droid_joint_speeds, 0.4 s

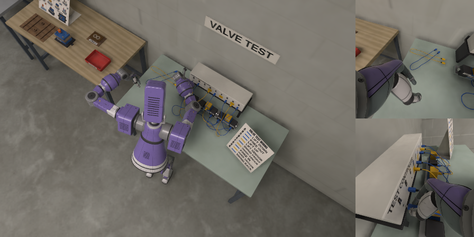R joints 83 4 -63 62 20 -108 165, 634 -83 183, 61 4 -79, -31 -91 -28, 1, tips 16 35 123, 16 58 124, 6 45 63, -10 44 56. L joints 86 87 -71 113 94 -62 61, 420 308 243, -17 -59 -79, -85 -32 42, 14, tips 15 -26 124, 15 -68 125, 6 -44 74, -10 -40 66. Torso joints 494. Base. Camera -591 -366 2198, 39 12 -91, 35 -94 2

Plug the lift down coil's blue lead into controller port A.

[0.02, -0.02, 0.00, -0.09, -0.02, 0.06, -0.02, 1.00, 0.003, 0.001, -0.002, 0.000, 0.000, 0.000, 0.000, 0.000, 0.000, 0.000, 0.000, 0.000, 0.00, 0.00, 0.00, 0.00, 0.00, 0.00, 0.00, 0.85, 0.000, 0.000, 0.000, 0.000, 0.000, 0.000, 0.000, 0.000, 0.000, 0.000, 0.000, 0.000, 0.000, 0.000, 0.000, 0.000]
